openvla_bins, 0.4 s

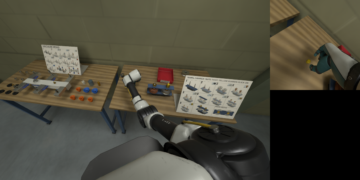R -1 -62 880, 0 64 77, 11 -76 63, 22, tips 14 21 124, 15 73 125, 6 43 74, -10 40 66, -21 39 59. Base. Head -22 50. Camera 692, 0 -64 -77

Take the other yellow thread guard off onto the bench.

145 105 89 128 128 128 59 128 128 128 128 128 128 128 128 128 128 128 128 128 128 128 128 128 128 128 128
